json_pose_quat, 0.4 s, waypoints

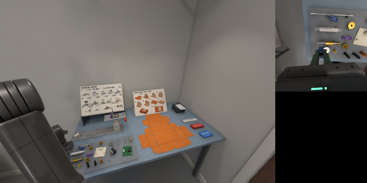R 472 66 75, 0 0 -100, -29 -96 0, 13. Camera -97 -57 707, 71 -58 -40, -63 -78 0
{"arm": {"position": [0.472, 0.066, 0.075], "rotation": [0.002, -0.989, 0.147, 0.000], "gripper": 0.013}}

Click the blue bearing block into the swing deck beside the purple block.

{"arm": {"position": [0.527, -0.071, 0.152], "rotation": [0.000, -0.984, 0.177, 0.000], "gripper": 0.000}}
